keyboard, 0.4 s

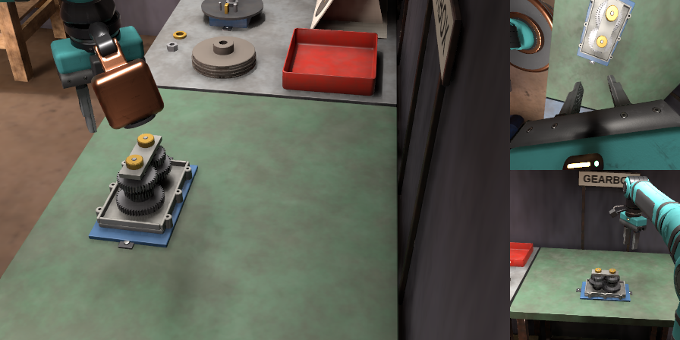R -209 490 744, 0 100 1, 92 -1 39, 46. Camera 1563, -1 62 79, 100 1 0

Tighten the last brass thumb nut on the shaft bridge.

> a1 r13 s13
